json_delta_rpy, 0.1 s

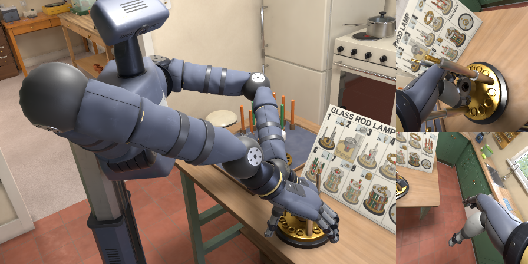R 414 -372 340, 0 0 -100, 100 0 0, 96, tips 15 -12 123, 21 106 124, 4 106 125, -13 107 122, -28 104 102. L 507 -21 72, -6 16 -98, -94 -33 0, 34, tips 15 -13 124, 15 -78 125, 6 -45 62, -10 -43 56, -22 -41 51. Base. Camera 287 -917 892, -8 87 -49, 99 3 -11

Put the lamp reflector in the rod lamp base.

{"left": {"position": {"x": 0.0, "y": 0.4, "z": -2.2}, "grip": 0.20}}
